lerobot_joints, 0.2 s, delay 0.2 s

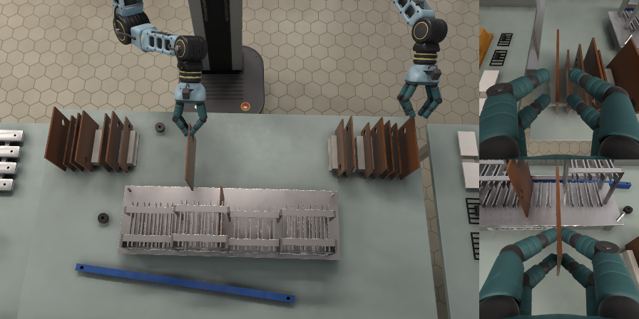R joints 30 4 -42 106 -15 -86 133, 583 -42 186, 82 -5 -57, -5 -100 2, 0, tips 19 -7 130, 19 7 131, -19 7 131, -19 -8 131. L joints -15 63 28 84 86 -46 62, 529 601 179, 82 -3 -57, -4 -100 1, 21, tips 18 18 131, 19 -19 131, -19 -19 131, -19 18 131. Torso joints 755. Base. Camera 1012 101 1243, -31 0 -95, 0 100 -1
{"right_j1.pos": 30.5, "right_j2.pos": 4.5, "right_j3.pos": -42.1, "right_j4.pos": 105.6, "right_j5.pos": -15.2, "right_j6.pos": -86.3, "right_j7.pos": 132.8, "right_grip.pos": 0, "right_thumb_x.pos": 18.6, "right_thumb_y.pos": -7.1, "right_thumb_z.pos": 129.7, "right_index_x.pos": 18.6, "right_index_y.pos": 7.2, "right_index_z.pos": 130.6, "right_middle_x.pos": -18.6, "right_middle_y.pos": 6.5, "right_middle_z.pos": 130.8, "right_ring_x.pos": -18.6, "right_ring_y.pos": -7.7, "right_ring_z.pos": 130.6, "left_j1.pos": -15.2, "left_j2.pos": 63.4, "left_j3.pos": 28.2, "left_j4.pos": 83.6, "left_j5.pos": 86.5, "left_j6.pos": -46.2, "left_j7.pos": 61.7, "left_grip.pos": 18, "left_thumb_x.pos": 18.5, "left_thumb_y.pos": 18.3, "left_thumb_z.pos": 131.2, "left_index_x.pos": 18.6, "left_index_y.pos": -18.5, "left_index_z.pos": 130.6, "left_middle_x.pos": -18.6, "left_middle_y.pos": -18.6, "left_middle_z.pos": 131.1, "left_ring_x.pos": -18.6, "left_ring_y.pos": 18.2, "left_ring_z.pos": 130.8, "t1.pos": 755.2, "forward.pos": 0.0, "left.pos": 0.0, "turn_left.pos": 0.0}

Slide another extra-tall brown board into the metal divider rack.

{"right_j1.pos": 30.3, "right_j2.pos": 4.7, "right_j3.pos": -42.1, "right_j4.pos": 106.0, "right_j5.pos": -15.4, "right_j6.pos": -86.3, "right_j7.pos": 132.8, "right_grip.pos": 0, "right_thumb_x.pos": 18.6, "right_thumb_y.pos": 15.6, "right_thumb_z.pos": 116.0, "right_index_x.pos": 18.6, "right_index_y.pos": -27.9, "right_index_z.pos": 103.2, "right_middle_x.pos": -18.6, "right_middle_y.pos": -28.7, "right_middle_z.pos": 103.4, "right_ring_x.pos": -18.6, "right_ring_y.pos": 28.4, "right_ring_z.pos": 103.2, "left_j1.pos": -15.2, "left_j2.pos": 63.3, "left_j3.pos": 28.5, "left_j4.pos": 83.1, "left_j5.pos": 86.4, "left_j6.pos": -46.5, "left_j7.pos": 61.2, "left_grip.pos": 18, "left_thumb_x.pos": 18.5, "left_thumb_y.pos": 18.3, "left_thumb_z.pos": 131.2, "left_index_x.pos": 18.6, "left_index_y.pos": -18.3, "left_index_z.pos": 130.5, "left_middle_x.pos": -18.6, "left_middle_y.pos": -18.6, "left_middle_z.pos": 131.1, "left_ring_x.pos": -18.6, "left_ring_y.pos": 18.2, "left_ring_z.pos": 130.8, "t1.pos": 755.3, "forward.pos": 0.0, "left.pos": 0.0, "turn_left.pos": 0.0}
